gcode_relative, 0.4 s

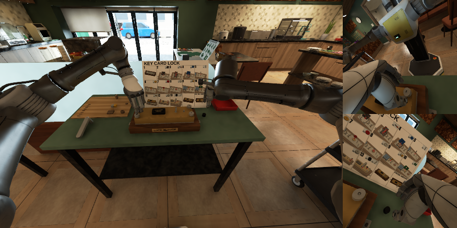R 672 -236 96, 0 1 -100, 98 -19 0, 35, tips 14 25 134, 26 77 135, 7 76 135, -11 43 71. L 596 139 128, 0 0 -100, 81 59 0, 35, tips 14 -25 134, 25 -76 135, 7 -76 135, -11 -43 71. Base. Camera 142 -6 442, 79 -4 -62, -6 -100 0

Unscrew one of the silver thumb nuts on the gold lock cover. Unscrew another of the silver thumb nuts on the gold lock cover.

T1 G91 G1 X-37.0 Y49.4 Z43.5 A-0.2 B0.1 C-15.4 S35.5
T1 M100 (index) 0.1 -1.2 0.1
